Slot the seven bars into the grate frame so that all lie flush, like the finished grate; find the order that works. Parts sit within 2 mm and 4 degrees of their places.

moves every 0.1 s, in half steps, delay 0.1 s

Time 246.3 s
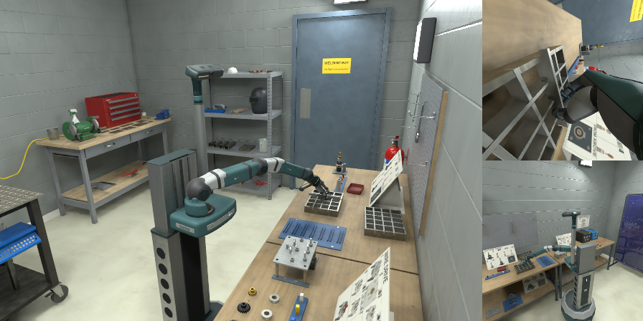C519 R626717698557580480534499594014t515532624i521561625m504561625e518643636

Rt500504500i500495500m500495500
Rt500504500i500499500m500495500
R500500500m500495500
Rt500504500m500499499
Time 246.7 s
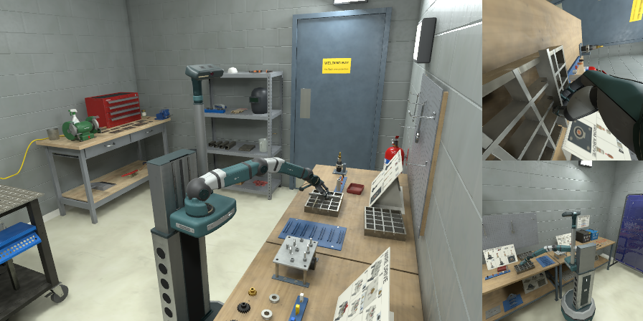C519 R626717698557580480534499594004t515537624i521557626m504555626e518643636

R500496500t500503499i500495499m501498499
R500492500t501510496i500491497m501496498
R500492500t501516494i499487495m501493497
Rt501517493
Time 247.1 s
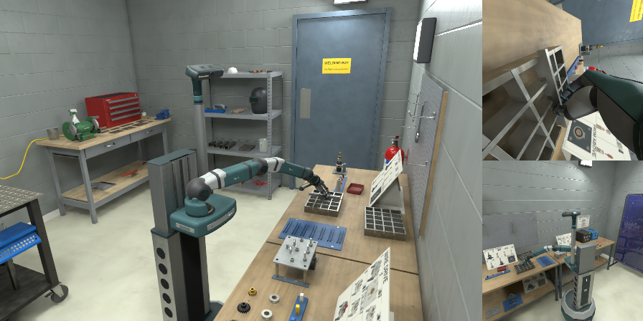C519 R626716698557580480534500594002t516538624i521555626m504555625e518643636

Ri499488495m500493497
hold
hold
R501496498498498499500
